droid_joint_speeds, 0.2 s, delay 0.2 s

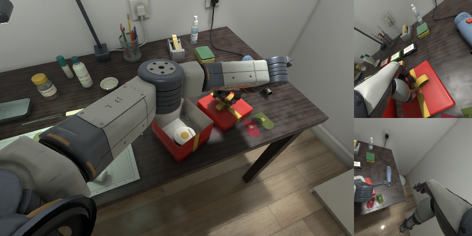R joints 113 41 -69 85 -102 100 -139, 500 -181 381, 0 0 -100, 100 0 0, 96, tips 15 -12 123, 21 106 124, 4 106 125, -13 107 122, -28 104 102. L joints 79 -1 -89 51 47 -98 112, 561 48 50, 0 0 -100, -50 -87 0, 4, tips 15 -31 124, 16 -57 125, 6 -44 71, -10 -40 63, -21 -39 57. Torso joints 478. Camera 108 30 512, 55 24 -80, 40 -91 0

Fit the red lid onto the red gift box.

[0.00, 0.00, 0.00, 0.00, 0.00, 0.00, 0.00, 0.00, 0.000, 0.000, 0.000, 0.000, 0.000, 0.000, 0.000, 0.000, 0.000, 0.000, 0.000, 0.000, 0.000, 0.000, 0.000, 0.12, 0.04, 0.08, 0.11, 0.04, -0.15, -0.04, 1.00, 0.000, 0.000, 0.000, 0.000, 0.000, 0.000, 0.000, -0.001, -0.013, 0.001, 0.000, -0.013, -0.003, 0.001, -0.008, 0.000]
